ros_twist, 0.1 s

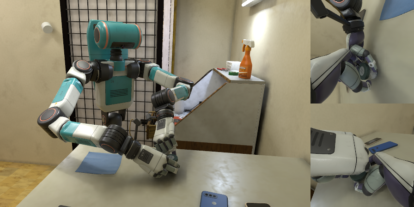R 667 -131 23, -4 79 -62, 100 5 0, 39, tips 15 17 122, 24 71 123, 7 72 123, -8 29 64, -17 31 57. L 660 -128 45, 41 21 -88, -45 89 0, 30, tips 15 -12 122, 14 -84 123, 7 -32 72, -8 -28 66, -16 -31 57. Camera 1151 -595 426, -75 60 -27, 62 78 2

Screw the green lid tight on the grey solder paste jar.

right_twist: {linear: {x: 0.000, y: 0.000, z: 0.000}, angular: {x: 0.00, y: 0.00, z: 0.00}}
right_gripper: {position: 0.025}
right_thumb: {thumb_x: 0.000, thumb_y: 0.000, thumb_z: 0.000}
right_index: {index_x: 0.000, index_y: 0.000, index_z: 0.000}
right_middle: {middle_x: 0.000, middle_y: 0.000, middle_z: 0.000}
right_ring: {ring_x: 0.000, ring_y: 0.000, ring_z: 0.000}
right_little: {little_x: 0.000, little_y: 0.000, little_z: 0.000}
left_twist: {linear: {x: 0.000, y: 0.000, z: 0.000}, angular: {x: -0.03, y: -0.03, z: 0.32}}
left_gripper: {position: 0.030}
left_thumb: {thumb_x: 0.000, thumb_y: 0.000, thumb_z: 0.000}
left_index: {index_x: 0.000, index_y: 0.000, index_z: 0.000}
left_middle: {middle_x: 0.001, middle_y: -0.009, middle_z: 0.042}
left_ring: {ring_x: 0.001, ring_y: 0.005, ring_z: 0.020}
left_little: {little_x: -0.001, little_y: 0.004, little_z: 0.011}
